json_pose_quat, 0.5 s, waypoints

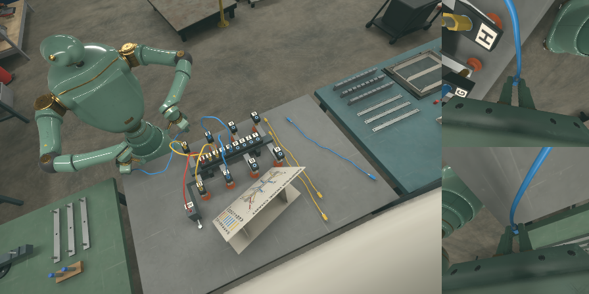R 451 -175 98, -18 -29 -94, 84 -55 1, 13. L 496 199 130, -1 17 -99, -100 -5 0, 13. Base. Camera 1198 -16 1087, -43 25 -87, 67 73 -13
{"right": {"position": [0.451, -0.175, 0.098], "rotation": [0.084, 0.866, 0.469, -0.149], "gripper": 0.013}, "left": {"position": [0.496, 0.199, 0.130], "rotation": [0.057, -0.721, 0.688, 0.060], "gripper": 0.013}, "base": [0.000, 0.000, 0.000]}

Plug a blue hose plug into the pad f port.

{"right": {"position": [0.431, -0.138, 0.121], "rotation": [0.011, 0.931, 0.363, -0.023], "gripper": 0.000}, "left": {"position": [0.483, 0.185, 0.165], "rotation": [-0.012, -0.724, 0.689, -0.012], "gripper": 0.000}}
